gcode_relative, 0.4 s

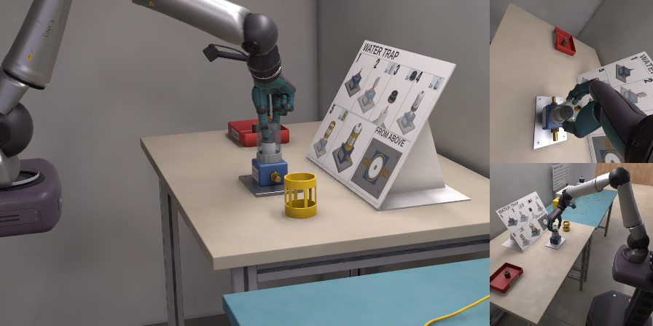R 580 3 120, 0 0 -100, 51 86 0, 40, tips 11 18 124, 25 72 125, 7 74 126, -10 43 55, -22 42 51. Base. Camera 137 -1566 494, 23 94 -26, 97 -25 -3

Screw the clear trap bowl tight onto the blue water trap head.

G91 G1 X0.1 Y0.9 Z0.0 A0.2 B0.2 C-4.5 S25.5
M100 (thumb) 3.0 0.1 -0.6
